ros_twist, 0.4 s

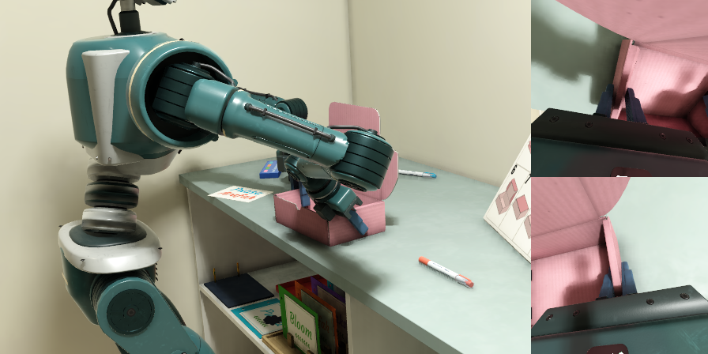R 439 -109 825, 61 6 -79, 9 -100 0, 9. L 409 99 841, 1 -9 -100, 10 -99 9, 22. Base. Camera -323 -1408 1338, 38 89 -25, 91 -41 -8

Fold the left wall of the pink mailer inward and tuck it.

right_twist: {linear: {x: 0.000, y: 0.000, z: 0.000}, angular: {x: 0.00, y: 0.00, z: 0.00}}
right_gripper: {position: 0.000}
left_twist: {linear: {x: 0.000, y: 0.007, z: -0.018}, angular: {x: 0.15, y: 0.02, z: -0.01}}
left_gripper: {position: 0.011}
cmd_vel: {linear: {x: 0.000, y: 0.000}, angular: {z: 0.000}}
